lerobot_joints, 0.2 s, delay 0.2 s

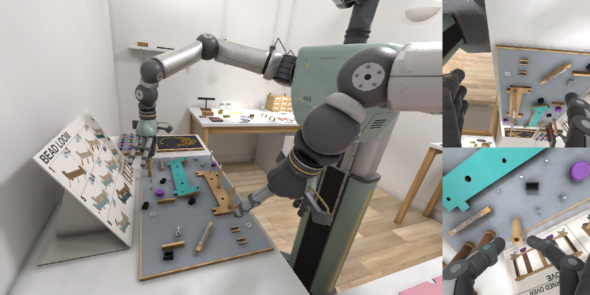R joints 106 35 -128 77 -65 19 74, 618 -319 104, 0 0 -100, 54 84 0, 28, tips 0 -24 145, 23 102 129, 0 22 147, -23 102 130. L joints 103 61 -106 124 -62 16 -31, 429 174 169, -5 -41 -91, 99 -12 0, 126, tips 0 76 145, 23 -74 147, 0 -74 147, -23 -74 147. Torso joints 756. Camera 720 466 456, -43 -82 -37, -90 43 9
{"right_j1.pos": 106.1, "right_j2.pos": 35.3, "right_j3.pos": -127.9, "right_j4.pos": 76.7, "right_j5.pos": -64.9, "right_j6.pos": 19.0, "right_j7.pos": 73.9, "right_grip.pos": 22, "right_thumb_x.pos": 0.0, "right_thumb_y.pos": -23.8, "right_thumb_z.pos": 145.0, "right_index_x.pos": 23.0, "right_index_y.pos": 102.5, "right_index_z.pos": 129.3, "right_middle_x.pos": 0.0, "right_middle_y.pos": 21.9, "right_middle_z.pos": 146.7, "right_ring_x.pos": -23.0, "right_ring_y.pos": 102.2, "right_ring_z.pos": 129.6, "left_j1.pos": 103.4, "left_j2.pos": 60.8, "left_j3.pos": -105.6, "left_j4.pos": 124.3, "left_j5.pos": -62.4, "left_j6.pos": 16.0, "left_j7.pos": -30.6, "left_grip.pos": 100, "left_thumb_x.pos": 0.0, "left_thumb_y.pos": 75.7, "left_thumb_z.pos": 144.9, "left_index_x.pos": 23.0, "left_index_y.pos": -74.1, "left_index_z.pos": 146.5, "left_middle_x.pos": 0.0, "left_middle_y.pos": -74.1, "left_middle_z.pos": 146.5, "left_ring_x.pos": -23.0, "left_ring_y.pos": -74.1, "left_ring_z.pos": 146.5, "t1.pos": 755.6}

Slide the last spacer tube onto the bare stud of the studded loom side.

{"right_j1.pos": 103.6, "right_j2.pos": 35.6, "right_j3.pos": -125.9, "right_j4.pos": 75.6, "right_j5.pos": -65.3, "right_j6.pos": 17.3, "right_j7.pos": 73.0, "right_grip.pos": 22, "right_thumb_x.pos": 0.0, "right_thumb_y.pos": -23.8, "right_thumb_z.pos": 145.3, "right_index_x.pos": 23.0, "right_index_y.pos": 102.5, "right_index_z.pos": 129.5, "right_middle_x.pos": 0.0, "right_middle_y.pos": 21.6, "right_middle_z.pos": 146.6, "right_ring_x.pos": -23.0, "right_ring_y.pos": 102.5, "right_ring_z.pos": 128.8, "left_j1.pos": 103.8, "left_j2.pos": 60.9, "left_j3.pos": -105.4, "left_j4.pos": 124.5, "left_j5.pos": -62.7, "left_j6.pos": 16.4, "left_j7.pos": -30.3, "left_grip.pos": 100, "left_thumb_x.pos": 0.0, "left_thumb_y.pos": 75.8, "left_thumb_z.pos": 144.9, "left_index_x.pos": 23.0, "left_index_y.pos": -74.1, "left_index_z.pos": 146.5, "left_middle_x.pos": 0.0, "left_middle_y.pos": -74.1, "left_middle_z.pos": 146.5, "left_ring_x.pos": -23.0, "left_ring_y.pos": -74.1, "left_ring_z.pos": 146.5, "t1.pos": 752.0}
